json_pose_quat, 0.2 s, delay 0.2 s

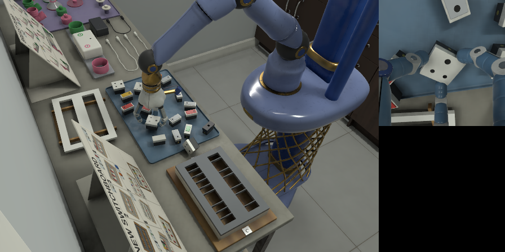R 558 -85 44, 0 0 -100, 66 75 0, 44, tips 0 -27 146, 27 14 146, -29 15 146. Base. Camera 891 677 927, -36 -57 -74, -87 49 5
{"arm": {"position": [0.558, -0.085, 0.044], "rotation": [0.001, -0.353, -0.936, 0.001], "gripper": 0.044, "thumb": [0.000, -0.027, 0.146], "index": [0.027, 0.014, 0.146], "middle": [-0.029, 0.015, 0.146]}, "base": [0.000, 0.000, 0.000]}

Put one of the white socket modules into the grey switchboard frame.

{"arm": {"position": [0.557, -0.085, 0.071], "gripper": 0.030, "thumb": [0.000, -0.021, 0.145], "index": [0.016, 0.010, 0.143], "middle": [-0.020, 0.012, 0.144]}}
